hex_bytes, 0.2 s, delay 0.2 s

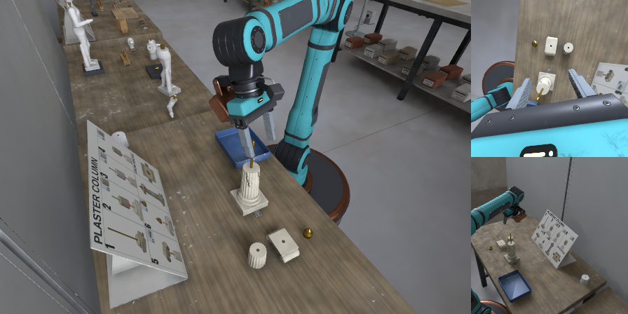R 65 407 485, 24 94 -23, -65 -2 -76, 73. Camera 717, 1 68 73, 100 -2 0

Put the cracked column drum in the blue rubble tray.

7207767F97C487A8B255E
